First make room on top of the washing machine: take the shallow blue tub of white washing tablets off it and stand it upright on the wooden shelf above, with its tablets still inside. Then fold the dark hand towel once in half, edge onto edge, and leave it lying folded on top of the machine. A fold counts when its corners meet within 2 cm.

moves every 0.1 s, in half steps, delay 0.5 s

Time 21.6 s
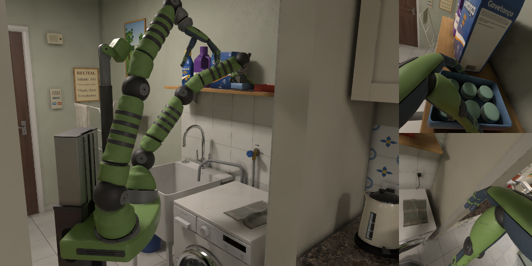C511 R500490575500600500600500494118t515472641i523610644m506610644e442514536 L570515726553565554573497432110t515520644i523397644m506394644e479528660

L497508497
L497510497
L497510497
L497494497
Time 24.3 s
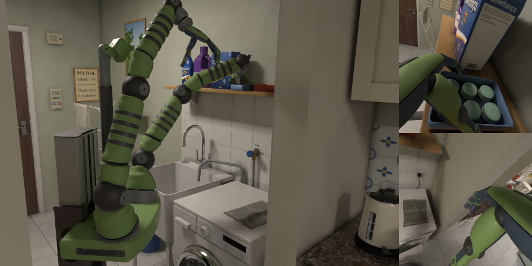C511 R500490575500600500600500494118t515472641i523610644m506610644e442514536 L570517726553565554573497432118t516527641i523390644m506390644e477527660

L428462445
L415470432
L408478424
L405480421
L419486433
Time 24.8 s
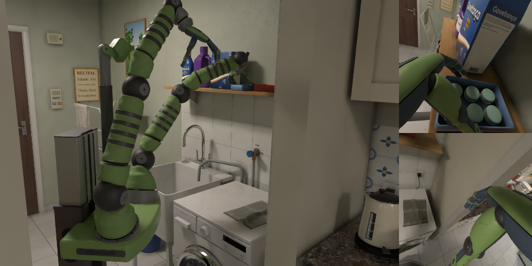C511 R500490575500600500600500494118t515472641i523610644m506610644e442514536 L565512722553565555573497432118t516527641i523390644m506390644e472524659

L452490460
hold
hold
hold
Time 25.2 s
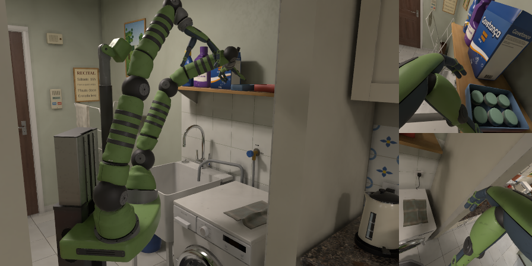C511 R500490575500600500600500494118t515472641i523610644m506610644e442514536 L549507709554564555573497432118t516527641i523390644m506390644e454517659

hold
hold
hold
hold
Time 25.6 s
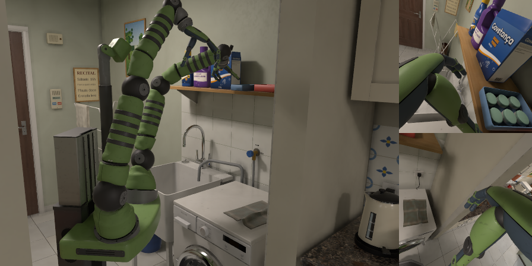C511 R500490575500600500600500494118t515472641i523610644m506610644e442514536 L543506705553565555573497432118t516527641i523390644m506390644e449516660

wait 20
R504516501500498500500t500504502i500496500m500496500 L497516491499506503500t499490502i500504500m500504500
R511536502500494500500t500509502i500490500m500490500 L497534484500512506500t499487505i500510500m500510500
R519558506500490500500t500510502i500488500m500488500 L497554478501518510500t499485503i500511500m500511500
R526578508500486500500t500509502i500488500m500488500 L496572472501526515500t500488500i500511500m500512500
R536598513501484502500t500508502i500488500m500488500 L501592466501532516500i500511500m500512500
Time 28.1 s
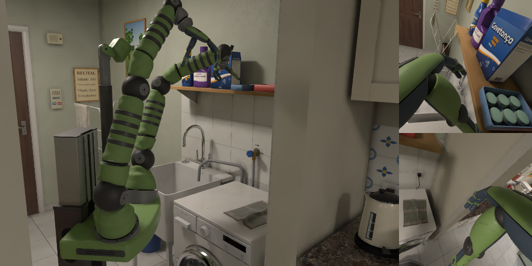C511 R500490575500600500600500494118t515472641i523610644m506610644e442514536 L543506705553565554573497432118t516527641i523390644m506390644e449516660

R541610515501482502500t500510500i500488500m500488500 L500604462500536519500t500490500i500511500m500512500
R542616517501482502500i500488500m500488500 L501608460501538521500t500492499i500511500m500512500
R544618517501480502500t500505499i500488500m500488500 L501610460499540522500t500497498i500511500m500512500
R544618517501480502500t500505498i500488500m500488500 L501612460499540522500i500512500m500512500
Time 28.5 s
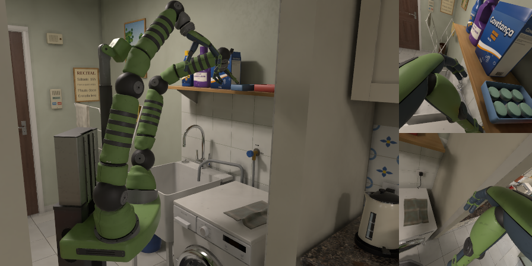C511 R503498576499600499600501498103t515482643i523599644m506600644e435511524 L543514702555567550568500426100t514515645i523400644m506400644e442515661

R546618518501480502500t500510499i500488500m500488500 L501612460501540521500t501496498i500512500m500512500
R545618518500482500500t500509501i500488500m500488500 L503612459501538521500t500495500i500512499m500512499
R545618518501482502500t500511502i500490500m500489500 L503610459501538521500t500490502i500512500m500511500
R545618518501480502500t500512502i500495500m500495500 L503610459501538521500t500488502i500505500m500505500
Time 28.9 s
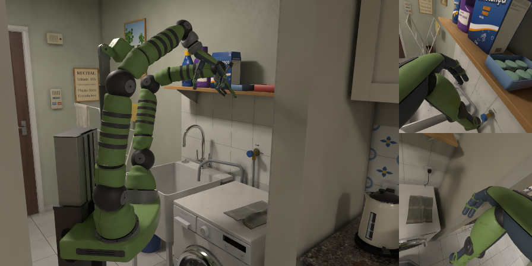C511 R512522580498600498599503511079t515489645i523582644m506583644e433510512 L544537694556575536545509411074t514506647i523416644m506417644e431515662

R546618516501480502500t500512501i500497500m500497500 L500610458501540521500t500488501i500505500m500503500
R546618516500482500500t500512501 L500610458501540521500t500489501i500502500
R544616517500482500500t500502500i500496499m500497499 L499610456501540521500t499500500i500503500m500502500
R545618518501482502500t499500500i500499500m500499500e534508531 L501612455501538521500t499500500i500501500m500501500
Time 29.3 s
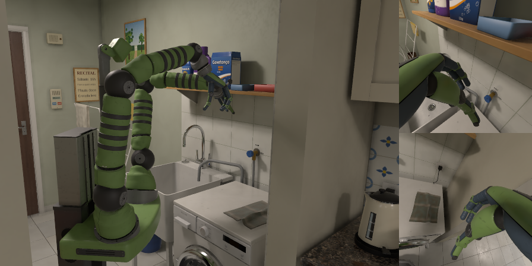C511 R521544584496600497597504523052t515501645i523568644m506568644e435510509 L545559685553582523520515403052t515499645i523431644m506432644e426515663

R545618518501480502500t500501500e540510535 L501612455499538522500t500497500
R546618518501480502500t500509501i499497499m500498500 L501612455501540521500t501492501i500504499m500501500
R545616518501480502500t500501500i500501500m500501500 L499612456501540521500t501500500i500499500m501500500
R544616517501482502500t500502500 L501610453501540521500t500498500i500499500
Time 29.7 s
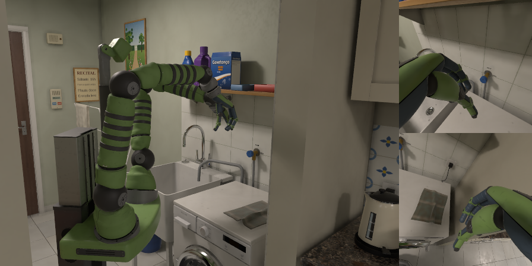C511 R529564587496600496594505534036t515514646i523565644m506565644e441511512 L545578678547588513496517401036t515486647i523435644m506435644e425515663

R544616517500482500500m500501500 L501612453501538521500m500499500
R544618517500482500500 L501612453501538521500
R545618518500480500500 L500612451501538521500
R545618518501480502500 L500610451501540521500
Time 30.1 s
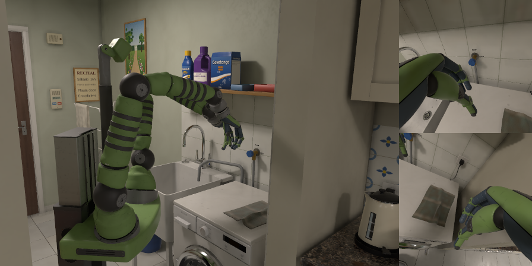C511 R538586591494600495589507545030t515517647i523562643m506563644e449513519 L546599670536593503469515406031t515483647i523438643m506436644e431515663

R546616518501480502500 L500612451500540519500
R546616518501482502500 L501614453500538519500
R544618517499482503500 L500612451501538521500
R544618517499482503500 L502610451501538521500
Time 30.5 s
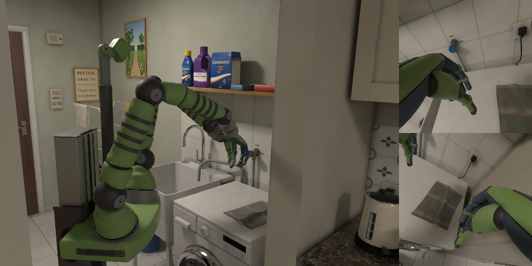C511 R548612595494600494582509557032t515517647i523564644m506564644e463519525 L545624660520598496442508419032t515482647i523436644m506435644e443516663

R544618517501480502500 L503610453501538521500
R545616518500480500500 L501604455500536519500
R545614518500482500500 L500584462501530515500
R539606516500482500500 L499558473501522510500
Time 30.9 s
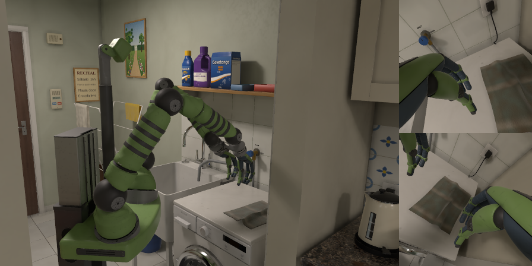C511 R556631598493599493575510566032t515517647i523564644m506564644e479530530 L545643652508599493425501434032t515482647i523436644m506435644e460520662

R532588512501486502500 L497530486
R522562507503490501500 L497510492
R510532505
hold
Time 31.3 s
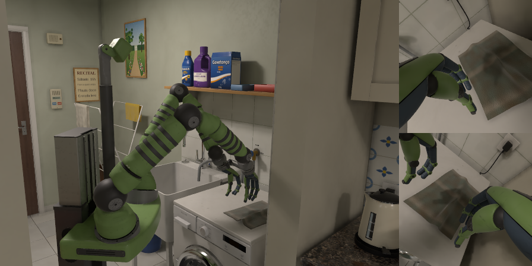C511 R564654601493599490566512574032t515517647i523564644m506564644e495546533 L545664643492599494412490454032t515482647i523436644m506435644e478528660

R499500498499500498500
hold
hold
hold
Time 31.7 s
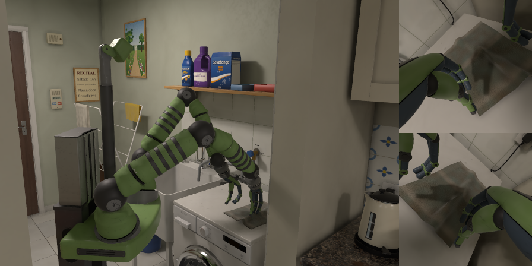C511 R570669604492599490559513580032t515517647i523564644m506564644e504558534 L545670641489599495409488460032t515482647i523436644m506435644e482530660

hold
R497494497 L500498500
hold
hold
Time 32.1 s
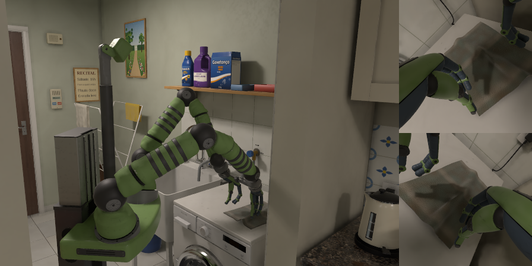C511 R571670604493599490559512580032t515517647i523564644m506564644e504558534 L545670641489599495409488460032t515482647i523436644m506435644e482530660

hold
R497502499 L497504499
R496518499 L499518498
R496536501500498500500 L501534496
R497546503 L502544495
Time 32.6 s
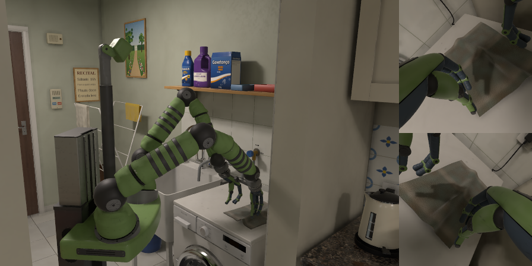C511 R570670604493599490559512580032t515517647i523564644m506564644e504557534 L545670641489599495409488460032t515482647i523436644m506435644e482530660

R497546503 L502542493
R496536501 L498536494
R497528499 L497526497
R497516497 L497516499
R497510497 L497508499
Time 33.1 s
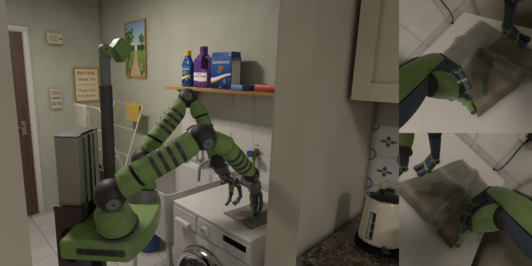C511 R570674604493599490558513580032t515517647i523564644m506564644e506561535 L546674641489599495409488460032t515482647i523436644m506435644e487534660

R497506497 L497504499
R497506497 L497504499
L497506497
R497504497
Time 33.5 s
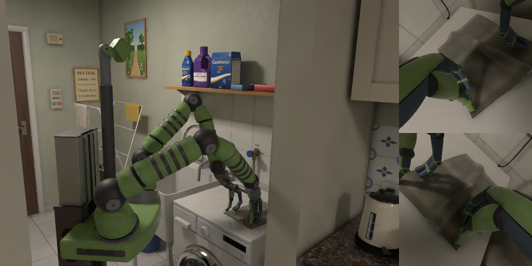C511 R570681605493599490558513580032t515517647i523564644m506564644e507564536 L546681640489599495409488460032t515482647i523436644m506435644e492538661

Rm500501501
R497504497 Lt500501500
Rt500506500i500497499m500499500 Lt500495501i500503500m500501500
Rt500512500i499494498m500497499 Lt500489500i499506498m500503499
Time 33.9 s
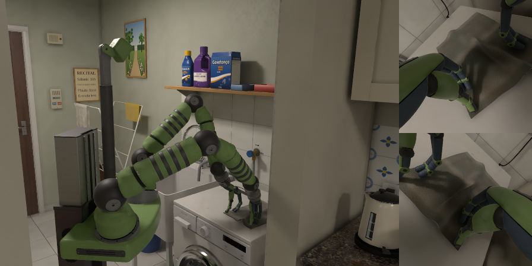C511 R570682605493599490558512580032t515517647i523564644m506564643e507565536 L546682640489599495409488460032t515482647i523436644m506436644e492539661

R497504497t500515501i499492498m500496499 Lt501485500i499508498m500504499
Rt501513500i499492498m500495499 Lt501487500i499507498m500504499
Ri500494499m500496500 L497502499t501490500i500506499m500505500
R497504499i500496500m500496500 Lt500493500m500505500
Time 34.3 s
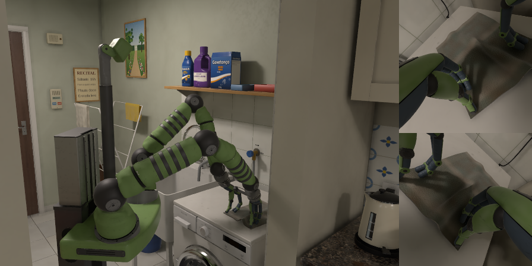C511 R570682605493599490558512580031t515517647i523564643m506564643e507565536 L546682640489599495409488460032t515483647i523436643m506436643e493539661

Rt500504500i500498501m500497501 Li500503500
Rt500502500m500497501 Lm500503500
Rt500501500i500500501 Li500502501
Rt500503500i500499501m500498501 Lt500493499i500503500m500502500
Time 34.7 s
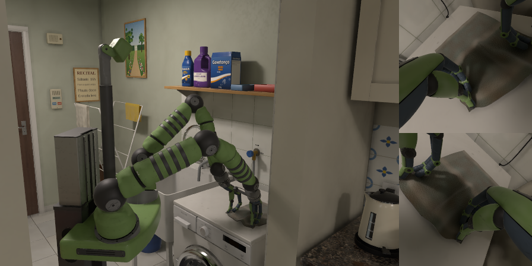C511 R570682605493599490558512580012t515530647i522555641m506559642e507565536 L546682640489599495409488460013t515470647i522445641m506441642e493539661

Lt500491499i500504499m500503500
Rt500507500i500497500m500498500 Lt501489499i499505499
Rt501513499i500494498m500496499 Lt501489499i499506499m500504499
Lt501489499m500504499
Rt501513499i499495498m500496499 Lt501488499i500506499
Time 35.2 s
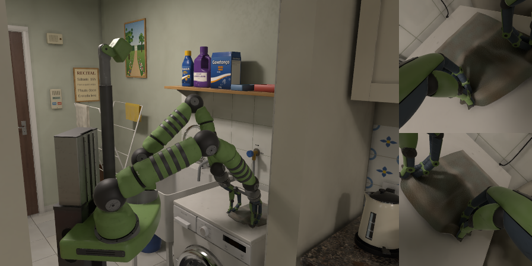C511 R570682605493599490558512580007t515531647i522552642m506554642e507565536 L546682640489599495409488460007t515469647i522448642m506446642e493539661

Rt501513499i499494498m500495499 Lm500504499
Lt501487499i499506498
Lm500504499
hold
hold
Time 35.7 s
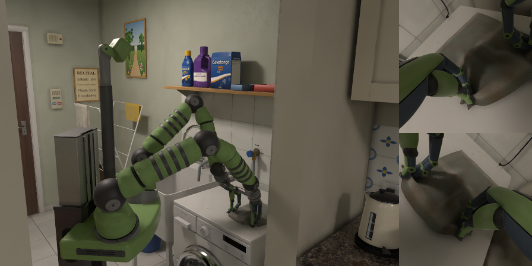C511 R570682605493599490558512580003t515533647i523549642m506552643e507565536 L546682640489599495409488460003t515467647i522451642m506449643e493539661

R495478498 L497478497
R492448501 L496450495
R489414500i499494498 L495414491500498500500
R487394498500498500500t500513498m500495498 L491396486
R485386493 L485386482500496500500
R482388489500496500500 L479388482
R478390484500496500500t500515499i498493497m499494498 L472390480500496500500
R476390481500494500500i498492497 L466392480500494500500
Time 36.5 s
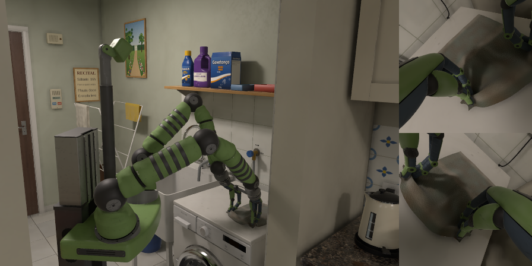C511 R570677605493599490558512580002t515533647i523549643m506552643e505560535 L546677640489599495409488460003t515467647i522451642m506449643e487533659

R475392477501494502500 L462392477500494500500
R474392475501494502500 L462392475501494502500
R474392475500494500500 L462394475499494503500
R474392475500494500500 L462394477499494503500
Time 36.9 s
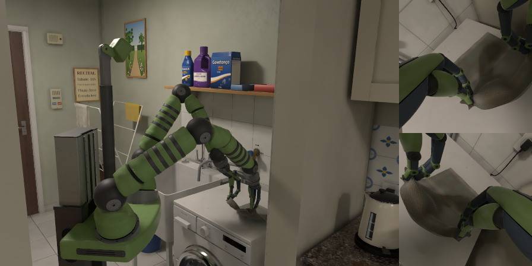C511 R566654603493599490557512582002t515533646i523549643m506551643e498548530 L542654637489599495410488457003t515467647i522451642m506449643e469522657

R475394477500494500500 L460394478500494500500
R477398476501494502500 L463398479500494500500
R478412480500494500500 L468412481
R484432484 L476432485501496502500
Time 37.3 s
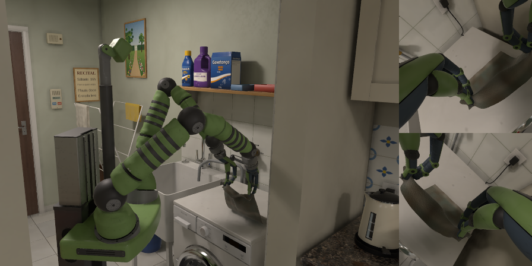C511 R563636600493599490554512583002t515533646i522549643m505551643e491538522 L537636633490599494412488454003t515467647i522451642m506449643e450516659

R489460491498498501500 L486460490
R494482496
hold
L497500499
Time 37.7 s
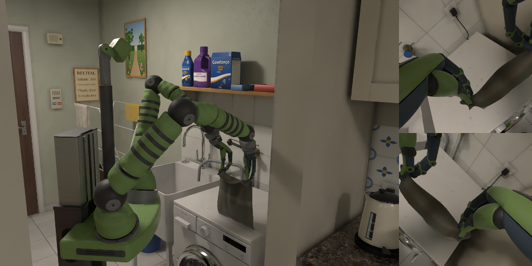C511 R558615595494599490550512586002t515533646i522549643m505551643e484531516 L529615629490599493414488451003t515467647i522451642m506449643e435515662

hold
hold
hold
hold
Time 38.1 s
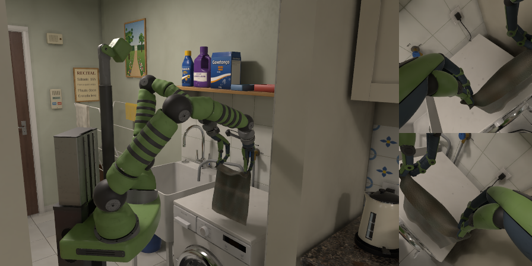C511 R557610594494599489549513586002t515533646i522549643m505551643e482530515 L528610628489599494414488450003t515467647i522451642m506449643e433515662

hold
R512514511 L510514511
R525528523 L525528523
R542542536502500499500 L542542536499500498500
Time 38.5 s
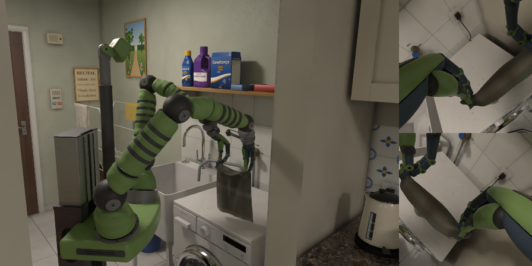C511 R557610594494599489549513586002t515533646i522549643m505551643e482530515 L528610628489599494415487450003t515467647i522451642m506449643e433515662

R551544544504500499500 L551544544501500497500
R557540548505500496500 L556540551502500495500
R558534552507500495500 L558534552504500492500
R558532552508500493500 L556532552505500490500
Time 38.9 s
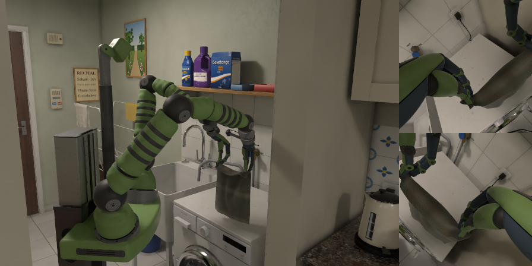C511 R558612595494599489549513586002t515533646i522549643m505551643e485532517 L529612629489599494415487450003t515467647i522451642m506449643e435515662

R556538551509500495500 L556538551505500490500
R551550544509500495500 L549548544506500492500
R545562537507500495500 L543560538504500492500
R538570531507500495500 L536568532504500494500
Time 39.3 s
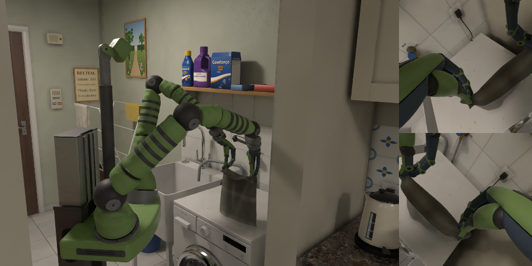C511 R570621605495599491549510586002t515533646i522549643m505551643e493541525 L540621639491599495414490450003t515467647i522451642m506449643e444515661

R533570529505500496500 L531572529504500494500
R527562522505500496500 L526564525502500495500
R521550518 L521550518502500495500
R510528509503500497500 L512526511
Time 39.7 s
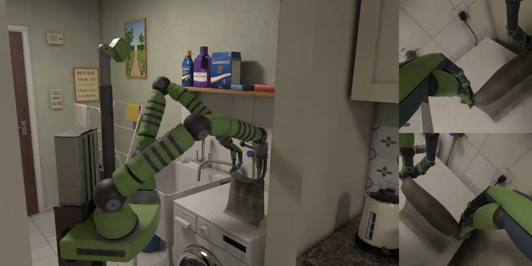C511 R579628614497600496549505587002t515533646i522549643m505551643e501553532 L550628647496600497414495449003t515467647i522451642m506449643e454518661

L503510503
R497498499
hold
hold
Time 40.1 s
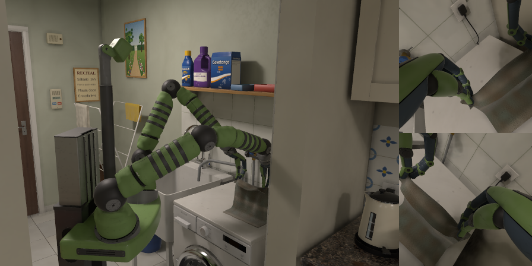C511 R586641619499600499549501587002t515533646i522549643m505551644e506563536 L556641653499600499414498449003t515467647i522451642m506449643e465521660

hold
hold
hold
hold
